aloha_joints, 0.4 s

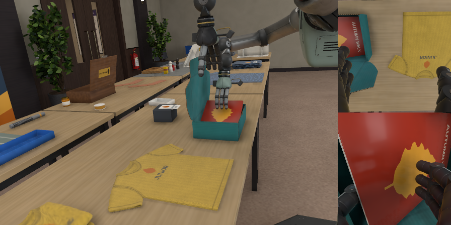R joints 64 51 -76 109 -74 -7 52, 466 -171 98, 0 30 -95, -2 95 30, 72, tips 0 -49 143, 23 40 146, 0 40 147, -23 40 147. L joints 134 36 -118 122 -72 30 77, 444 169 343, -1 1 -100, 8 100 1, 126, tips 0 76 145, 23 -74 147, 0 -74 147, -23 -74 147. Torso joints 774. Base. Camera 195 1087 480, 40 -87 -30, -92 -39 -9
[2.343, 0.622, -2.058, 2.122, -1.254, 0.519, 1.351, 1.00, 0.000, 0.076, 0.145, 0.023, -0.074, 0.147, 0.000, -0.074, 0.147, -0.023, -0.074, 0.147, 1.118, 0.889, -1.333, 1.904, -1.295, -0.126, 0.908, 0.57, 0.000, -0.049, 0.143, 0.023, 0.040, 0.146, 0.000, 0.040, 0.147, -0.023, 0.040, 0.147, 0.774, 0.000, 0.000, 0.000]

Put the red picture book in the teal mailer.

[2.344, 0.622, -2.058, 2.121, -1.255, 0.521, 1.351, 1.00, 0.000, 0.076, 0.145, 0.023, -0.074, 0.147, 0.000, -0.074, 0.147, -0.023, -0.074, 0.147, 1.252, 0.817, -1.491, 1.906, -1.338, -0.170, 1.023, 0.82, 0.000, -0.065, 0.143, 0.023, 0.054, 0.146, 0.000, 0.054, 0.147, -0.023, 0.054, 0.147, 0.774, 0.000, 0.000, 0.000]
